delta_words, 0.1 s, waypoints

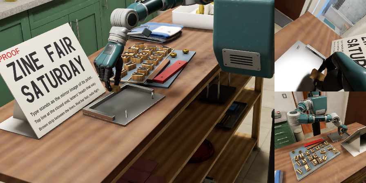R -107 599 1369, 0 100 0, -57 1 -82, 9, tips 15 30 124, 15 64 125, 7 45 62, -10 42 56, -22 41 51. Base. Camera 664, -2 41 91, 100 5 0

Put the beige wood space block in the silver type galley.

R left 1 down 20 near 1 tipaway 0 close 9t501513496i502488496m500499501r500500500l500500501 B500500500
